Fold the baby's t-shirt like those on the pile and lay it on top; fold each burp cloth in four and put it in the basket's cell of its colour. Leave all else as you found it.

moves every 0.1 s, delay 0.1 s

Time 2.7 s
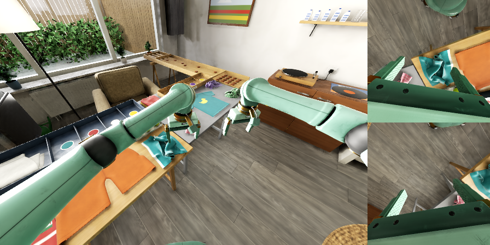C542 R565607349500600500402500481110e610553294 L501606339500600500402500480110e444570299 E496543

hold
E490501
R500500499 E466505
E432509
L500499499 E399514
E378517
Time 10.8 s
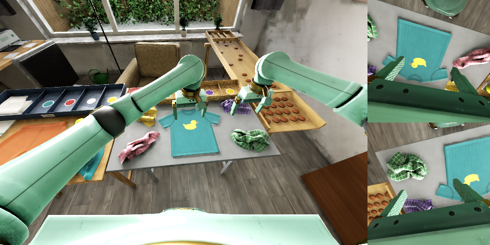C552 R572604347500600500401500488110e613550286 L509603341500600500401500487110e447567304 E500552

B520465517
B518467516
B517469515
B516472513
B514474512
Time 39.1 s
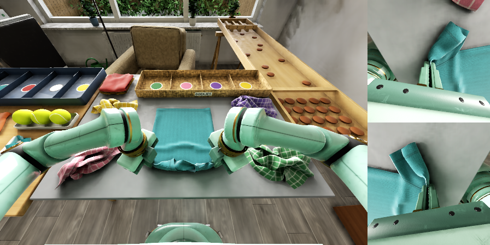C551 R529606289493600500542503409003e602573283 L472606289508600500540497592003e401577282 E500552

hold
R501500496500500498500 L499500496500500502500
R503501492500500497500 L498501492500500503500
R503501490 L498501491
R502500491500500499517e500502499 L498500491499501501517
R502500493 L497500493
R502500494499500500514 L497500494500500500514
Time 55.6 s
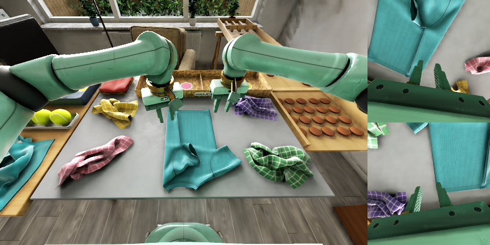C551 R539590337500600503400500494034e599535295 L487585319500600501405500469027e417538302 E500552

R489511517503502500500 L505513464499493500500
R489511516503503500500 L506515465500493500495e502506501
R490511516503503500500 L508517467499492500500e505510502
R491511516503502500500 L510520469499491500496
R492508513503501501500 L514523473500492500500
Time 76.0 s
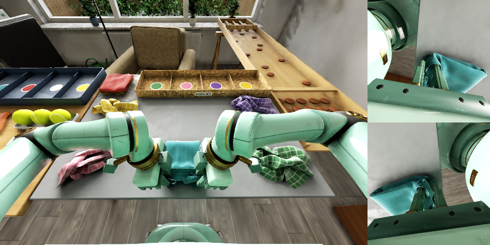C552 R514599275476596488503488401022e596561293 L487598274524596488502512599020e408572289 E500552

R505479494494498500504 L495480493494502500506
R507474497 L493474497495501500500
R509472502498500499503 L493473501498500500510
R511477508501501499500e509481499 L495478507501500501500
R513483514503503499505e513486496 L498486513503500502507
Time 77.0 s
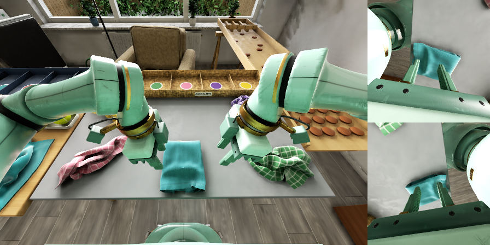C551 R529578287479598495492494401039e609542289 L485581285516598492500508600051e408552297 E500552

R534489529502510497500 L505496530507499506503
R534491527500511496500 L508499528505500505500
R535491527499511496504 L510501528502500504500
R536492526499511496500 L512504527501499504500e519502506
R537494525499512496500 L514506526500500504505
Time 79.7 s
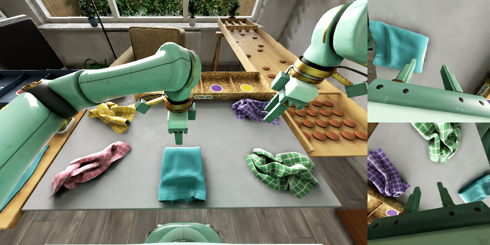C552 R566571314490600500455495411040e626535269 L497584305500600500499500600060e428547303 E500552

L500499488 B512499500
L500499490 B510499500
R500499499 L499499492 B507500500
B504500500
hold
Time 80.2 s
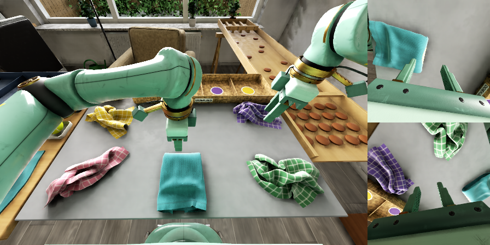C552 R566571314490600500455495411040e626535270 L497584300500600500499500600060e427546304 E500552

hold
hold
hold
L501504496
L503508492500500500503
L505513489
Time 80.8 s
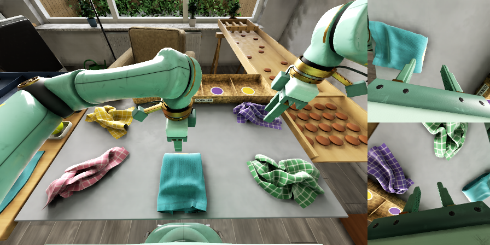C552 R566571314490600500455496411040e626535270 L497585299500600500499500600060e427546304 E500552

L505517487500500500493
L505520488
L505521490
L503522493e503523495
L502523496
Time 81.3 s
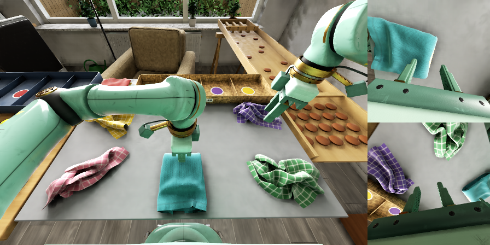C551 R566571314490600500455496411040e626535270 L500594294500600500499500600056e430553303 E500552

L500523498
L500522499500500499503
L500518499
L500513499501500500487
L500507498
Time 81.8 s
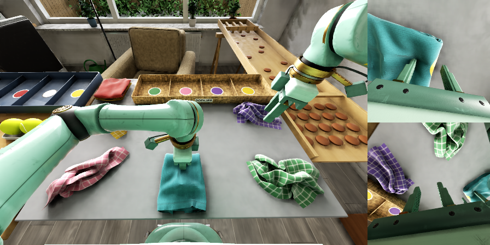C551 R566571314490600500455496411040e626535270 L500606293501600499499501600059e429564300 E500552

L500505496501499500482
L499506497
L499506497501500500490
L499505495500500501490
L499506496501500501490
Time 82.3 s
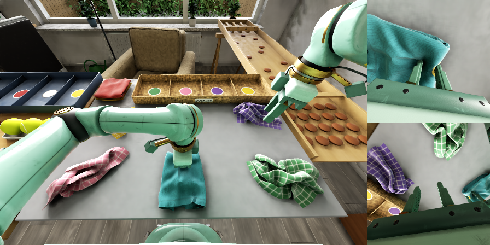C551 R566571314490600500455496411040e626535271 L500606291501600499499501600029e429564300 E500552

L499506495
L499505496501500501494
L499506495
L499506495500500500493
L499505494500500500500
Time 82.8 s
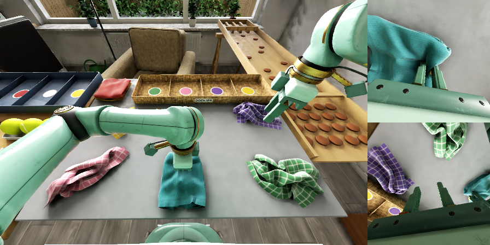C551 R566571314490600500455496411040e626535271 L500606290500600500498500600015e430564300 E500552

L499506495500500501495
L499506494500500501495
L499506493e501508498
hold
hold
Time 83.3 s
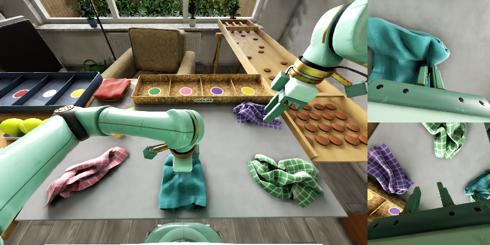C551 R566571314490600500455496411040e626535270 L500606288501600501498499600008e430564300 E500552

hold
L499498496
L499490494500500501500
L499479494501500500500
L499469493502500500500
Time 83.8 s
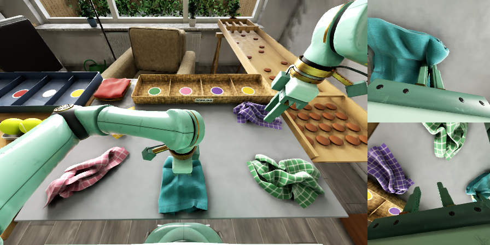C552 R566571314490600500455496411040e626535270 L500604286500600500498500600007e431562301 E500552

L499464494504500500500e504465508
L499464494505500500500e506464507
L498464495506500500500e507462505
L498465496508500501500e507459504
L497464497510500501500e506457502
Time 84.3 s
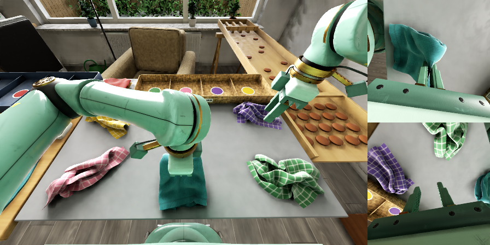C551 R566571314490600500455496411040e626535270 L499587283501600508498492600007e433544305 E500552

L496465499510500500500
L492467506510500500500
L488469512510500500500
L484474517510500500500
L482477520509500500500
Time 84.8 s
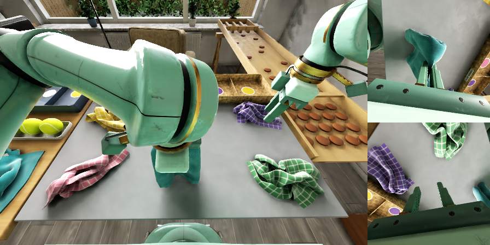C552 R566571314490600500455496411040e626535270 L496570285501597526499474597007e432524304 E500552

L480479523508500501500e477491493
L479481524508500501500
L479484525508500500500
L478487526509499500500
L477490527509499501500
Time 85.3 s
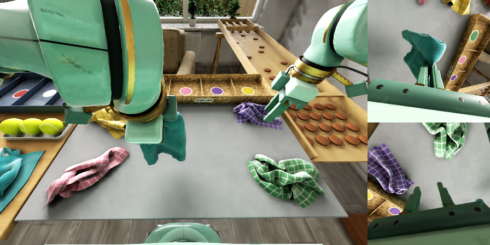C551 R566571314490600500455496411040e626535270 L486559297501592540499460592007e418519300 E500552

L477492527508500501500
L476494527507500500500e475518492
L476496526506500500500e477524493
L477496526505500500500
L477496527505500500500
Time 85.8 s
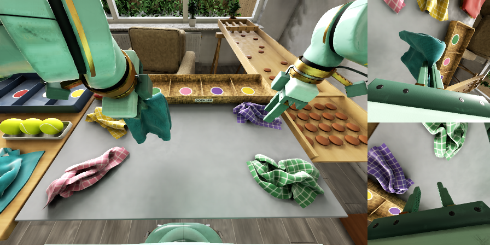C551 R566571314490600500455496411040e626535270 L474556311501586551499449586007e405526296 E500552

L477497527506500501500
L476498527506499501500
L477497527505499500500
L477497526505500500500
L477497526505500500500e492528492
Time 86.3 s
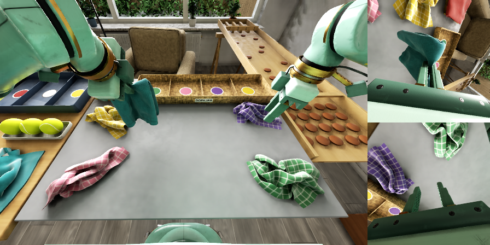C551 R566571314490600500455496411040e626535270 L462554326500582558498442582007e396538291 E500552

L476498527505500500500
L477498527505500500500
L477498527505500500500
L477498527506499500500
L478499526505499501500
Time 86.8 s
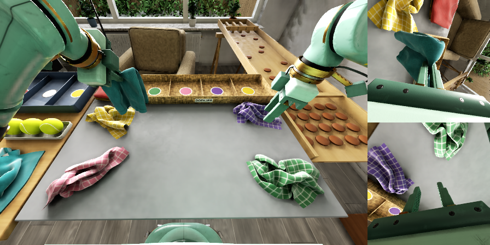C552 R566571314490600500455496411040e626535270 L449554340501577563499437577007e392551287 E500552

L483498521504500501500e504518498
L489498514503500500500
L495498507503500500500
hold
hold
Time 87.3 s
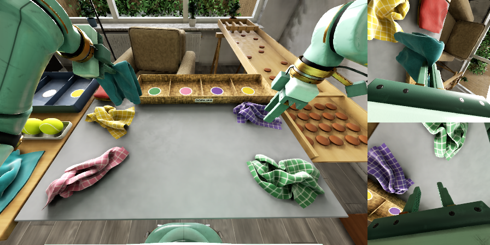C552 R566571314490600500455496411040e626535270 L441553350500574567499433574007e393559286 E500552

hold
hold
hold
hold
hold
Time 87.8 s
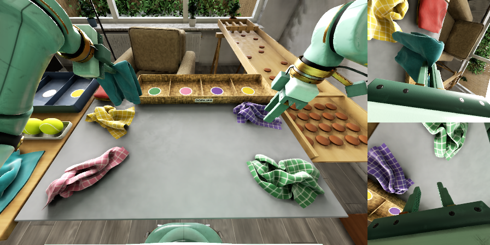C551 R566571314490600500455496411040e626535270 L442553350500573568499432573007e393559286 E500552

hold
hold
hold
hold
hold
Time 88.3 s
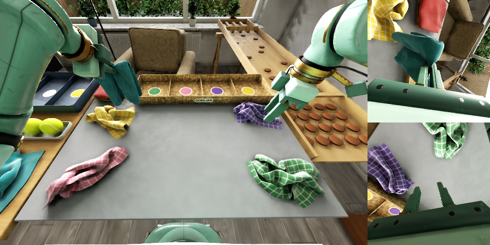C551 R566571314490600500455496411040e626535270 L442553350500573568499432573007e393559286 E500552

hold
hold
hold
hold
hold
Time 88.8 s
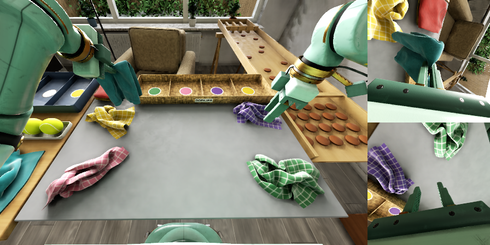C551 R566571314490600500455496411040e626535270 L442553350500573568499432573007e393559286 E500552

hold
hold
L493499506502500500500
L485499513503500500500
L477500521504500500500
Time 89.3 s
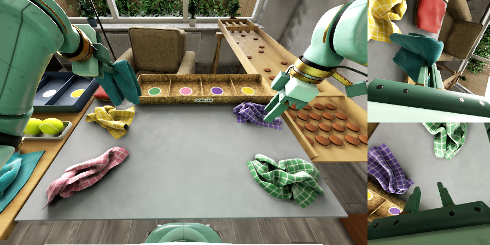C551 R566571314490600500455496411040e626535270 L440553352500572569499431572007e393560286 E500552

L473499526505500500500
L472498529505500500500
L473497531506500500500
L474497533506500500500
L475498534506500500500
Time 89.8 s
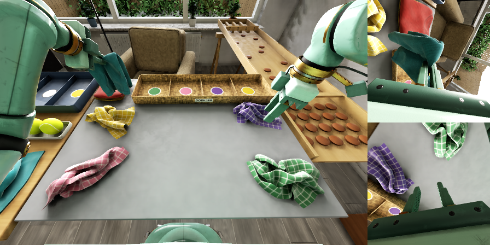C551 R566571314490600500455496411040e626535270 L426553366501567574499426567007e394564284 E500552

L477498534507499500500
L479498535507499500500
L480497537507500500500
L481497539507500501500
L484497539507500501500
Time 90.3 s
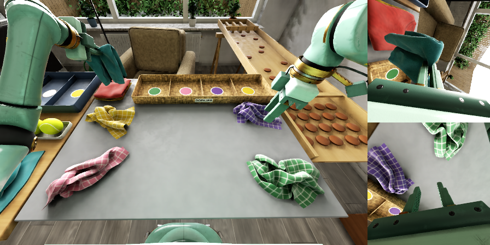C552 R566571314491600500455496411040e626535270 L415553385501560580498420560007e397564287 E500552

L487497539507500500500
L489499539508500500500
L490502540508499500500
L491506541507499500500
L494507539506500500500
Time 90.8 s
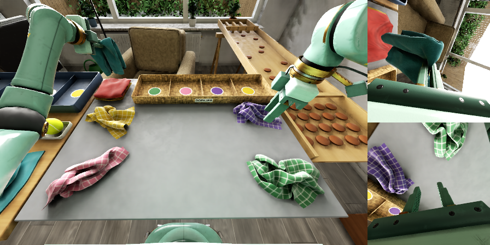C551 R566571314491600500455496411040e626535270 L408554407500551586498414551007e405558294 E500552

L496506530505500500500
L498504521505500500500
L499506510
L500510503501499500500
L500516498
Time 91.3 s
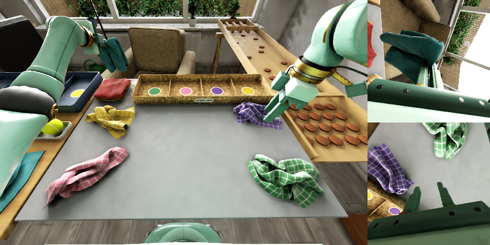C552 R566571314491600500455496411040e626535270 L406558418501546589499411546007e414548300 E500552

L500520495499500500500
L499518488497500500500
L500513482495500500500
L501509478495500500500
L500508476496500500500
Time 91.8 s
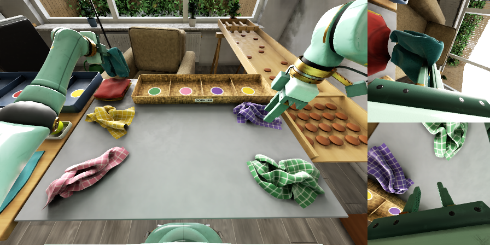C552 R566571314490600500455496411040e626535270 L406567413500551586498414551007e411556297 E500552

L500509476495500500500
L500509476495500500500
L501510477495501500500
L500511477495501500500
L500511478495500499500
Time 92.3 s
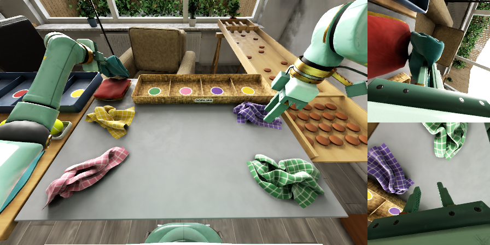C551 R566571314490600500455495411040e626535270 L406572401500558582499418558007e403565290 E500552

L500512479495500499500
L501513479494500500500
L500514479493500500500
L501515480493500500500
L500517480493500500500
